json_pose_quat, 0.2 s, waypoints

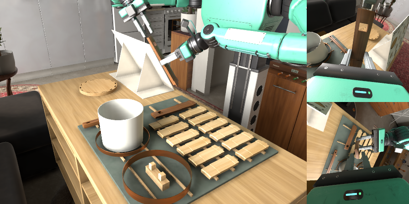R 537 -104 347, -27 46 -85, -43 74 53, 24. L 500 -39 241, 42 -74 -53, -87 -50 0, 40. Base. Camera 1166 650 541, -59 -67 -45, -75 66 0
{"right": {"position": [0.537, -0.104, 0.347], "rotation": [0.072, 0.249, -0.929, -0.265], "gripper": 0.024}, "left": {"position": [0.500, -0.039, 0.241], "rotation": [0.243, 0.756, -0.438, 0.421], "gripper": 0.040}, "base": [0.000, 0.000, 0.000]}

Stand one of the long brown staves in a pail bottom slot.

{"right": {"position": [0.533, -0.098, 0.332]}, "left": {"gripper": 0.001}}
